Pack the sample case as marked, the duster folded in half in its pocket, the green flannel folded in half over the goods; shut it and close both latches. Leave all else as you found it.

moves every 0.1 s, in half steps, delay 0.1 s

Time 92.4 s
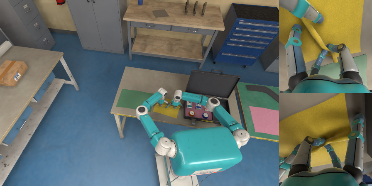C555 R587839445500600500512500401000t500490620i585500617m500501618r423500621e653780415 L552839451500600500512500401000t500513623i576500621m500502618r425500622e505780396

hold
hold
hold
hold
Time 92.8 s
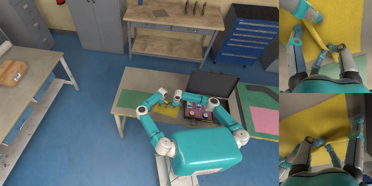C555 R587839445500600500512500401000t500490620i585500617m500501618r424500622e653779415 L552839451500600500512500401000t500513623i575500622m500502618r425500622e505780396

hold
R501496498
R502490497 L501490498
R502478497 L500478500
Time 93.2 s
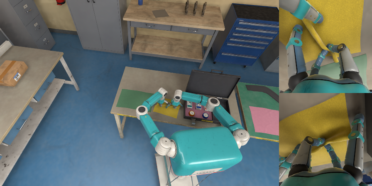C555 R587839445500600500512500401000t500490620i585500617m500501618r424500622e653779416 L552839451500600500512500401000t500513623i575500622m500502618r425500622e505780396

R501462498 L498460499
R498448499 L499448497
R498446499 L501448498
R501454498 L501456498
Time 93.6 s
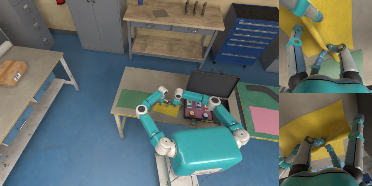C555 R587832445500600500512500401000t500490620i585500617m500501618r424500622e653776416 L552832451500600501512500401000t500513623i575500622m500502618r425500622e504776396

R501472498 L501472498
hold
R499496497
hold
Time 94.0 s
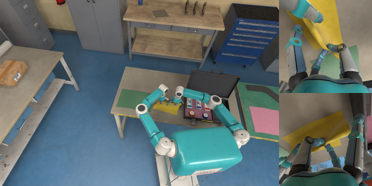C555 R587826445500600500512500401000t500490620i585500617m500501618r424500622e654773416 L552826451500600500512500401000t500513623i575500622m500502618r425500622e504773396

hold
hold
hold
hold
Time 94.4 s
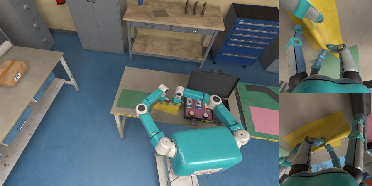C555 R587826445500600500512500401000t500490620i585500617m500501618r424500622e654773416 L552826451500600500512500401000t500513623i575500622m500502618r425500622e504773397

hold
hold
hold
hold
